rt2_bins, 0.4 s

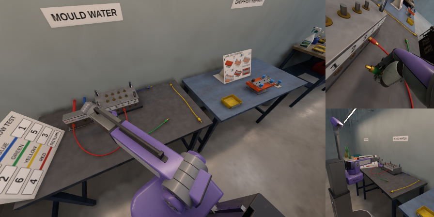R 680 97 66, 15 11 -98, -21 -97 -14, 11, tips 13 33 123, 24 60 122, 6 59 123, -8 28 65, -17 30 58. Base. Camera 19 124 808, 53 -40 -75, -60 -80 0

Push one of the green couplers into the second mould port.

0 130 127 128 128 130 125 255 128 128 128 128 128 128 128 128 128 128 128 128 128 128 129 128 128 128
